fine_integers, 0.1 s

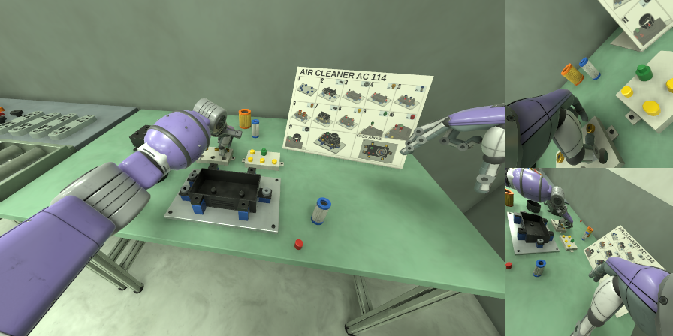R 439 -349 1052, -1 0 -100, 90 43 -1, 96, tips 15 -12 123, 23 106 124, 6 106 125, -10 41 66. L 740 100 868, 6 14 -99, -97 24 -3, 14, tips 17 -27 106, 18 -68 107, 7 -44 74, -10 -40 66. Base. Head 0 41. Camera 186 0 1267, 75 0 -66, 0 -100 0
43854,-34945,105188,-16709,-26564,74,9600,1526,-1239,12297,2323,10640,12400,601,10593,12548,-993,4055,6595,74020,10014,86831,-18570,23613,1102,1412,1701,-2661,10606,1754,-6772,10738,651,-4375,7376,-993,-4047,6577,0,0,0,16,7197

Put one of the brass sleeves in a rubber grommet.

43850,-34948,105188,-16721,-26547,63,9600,1532,-1242,12313,2312,10582,12460,599,10571,12544,-992,4055,6605,74022,10018,86231,-18517,23623,1118,1422,1716,-2654,10596,1744,-6773,10783,653,-4375,7385,-991,-4046,6586,-20,-2,-2,18,7189
